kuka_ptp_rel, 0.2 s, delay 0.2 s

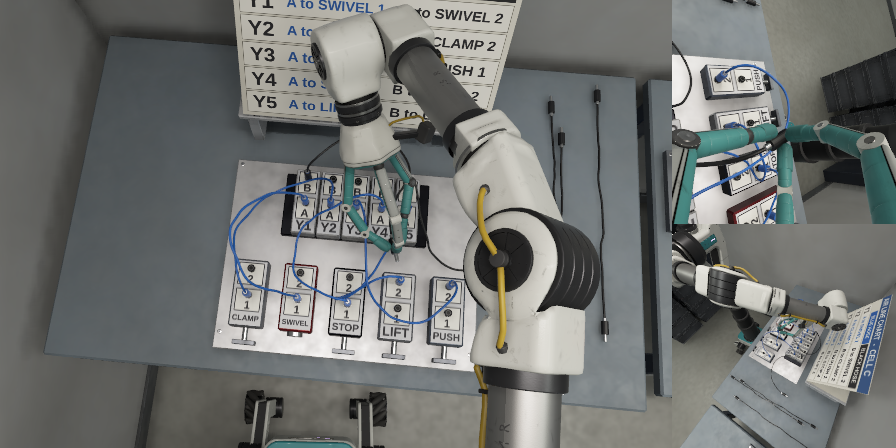R joints 101 9 -136 46 -47 115 63, 498 -144 226, -69 -27 -67, -63 69 37, 9, tips 0 -14 199, 7 4 198, -9 6 199. Torso joints 426. Base. Camera 310 -67 1083, 24 1 -97, 2 -100 -1

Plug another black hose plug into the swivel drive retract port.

PTP_REL {A1 -0.53, A2 1.75, A3 1.26, A4 1.61, A5 3.51, A6 -2.27, A7 6.54}
GRIP(0.0)
